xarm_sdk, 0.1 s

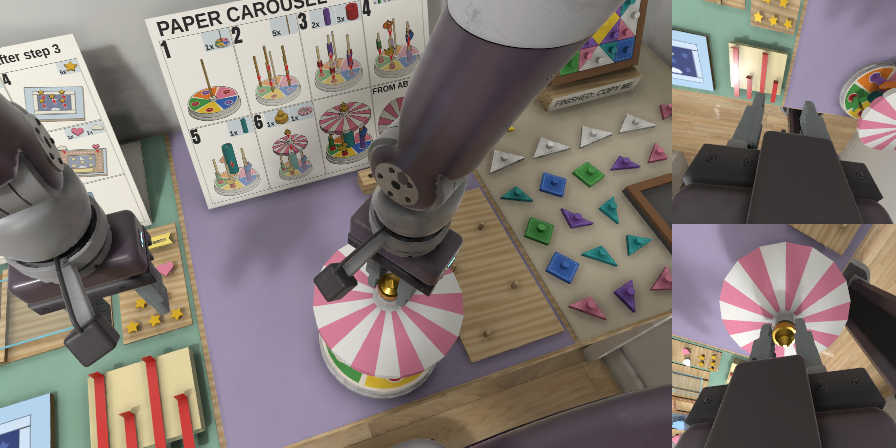R 335 -17 986, 0 0 -100, -82 -57 0, 27. L 375 251 1030, 0 0 -100, 0 -100 0, 46. Base. Camera 149 109 1469, 49 -16 -86, -31 -95 0
right.set_servo_cartesian([334.9, -17.0, 985.5, -179.8, 0.1, -55.6])
right.set_gripper_position(247)
left.set_servo_cartesian([375.4, 250.9, 1030.4, 180.0, 0.3, 0.1])
left.set_gripper_position(415)
base.move(0.0, 0.0, 0.0)

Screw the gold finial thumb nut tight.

right.set_servo_cartesian([334.7, -16.2, 985.9, -179.7, 0.0, -76.2])
right.set_gripper_position(203)
left.set_servo_cartesian([375.7, 251.2, 1030.3, 180.0, 0.3, 0.1])
base.move(0.1, 0.0, 0.0)
